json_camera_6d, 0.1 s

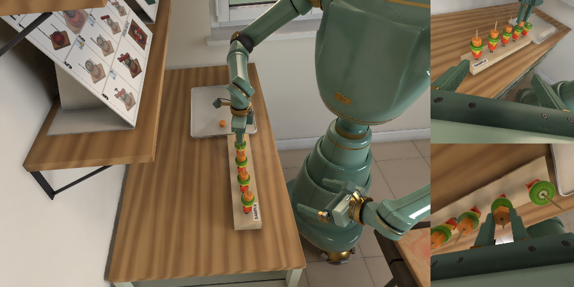R 92 -25 1142, 6 69 72, 19 -72 67, 27. L 279 144 874, -58 -13 81, 73 -52 44, 110. Camera 1719, -6 -69 -72
{"right": {"position": [0.092, -0.025, 1.142], "rotation": [-0.980, -0.092, 0.176, 0.188, -0.715, 0.673], "gripper": 0.027}, "left": {"position": [0.279, 0.144, 0.874], "rotation": [-0.365, -0.843, -0.396, 0.732, -0.522, 0.438], "gripper": 0.110}}

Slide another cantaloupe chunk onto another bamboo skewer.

{"right": {"position": [0.092, -0.021, 1.146], "rotation": [-0.980, -0.092, 0.176, 0.188, -0.715, 0.674], "gripper": 0.025}, "left": {"position": [0.279, 0.144, 0.875], "rotation": [-0.364, -0.843, -0.396, 0.732, -0.522, 0.438], "gripper": 0.110}}
